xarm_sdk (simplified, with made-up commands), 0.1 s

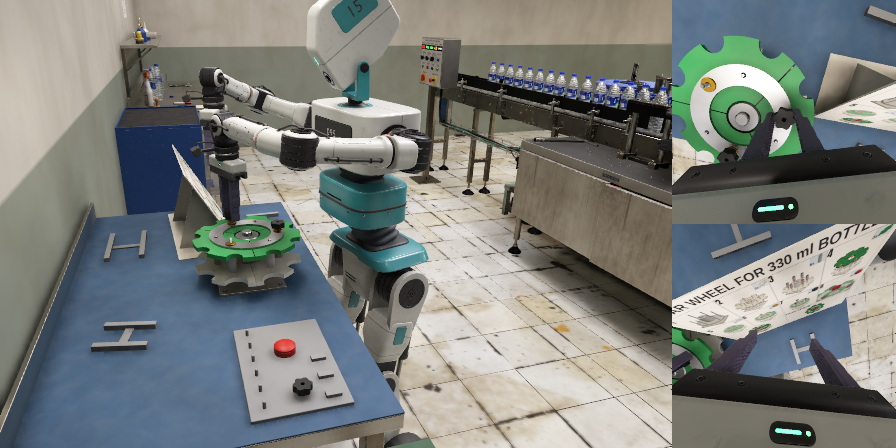R 360 -380 257, 0 0 -100, -64 -77 0, 98. L 429 -85 168, 0 0 -100, 16 -99 0, 38. Base. Camera 897 1263 699, -48 -79 -37, -86 52 1
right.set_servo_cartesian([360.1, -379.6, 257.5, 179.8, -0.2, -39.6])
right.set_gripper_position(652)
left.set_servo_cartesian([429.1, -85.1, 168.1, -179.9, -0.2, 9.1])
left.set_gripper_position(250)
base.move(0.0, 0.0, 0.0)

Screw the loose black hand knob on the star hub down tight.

right.set_servo_cartesian([360.1, -379.3, 257.7, 179.8, -0.2, -39.6])
left.set_servo_cartesian([428.7, -84.8, 168.1, -179.9, -0.2, -19.9])
left.set_gripper_position(7)
base.move(-0.1, 0.0, 0.0)
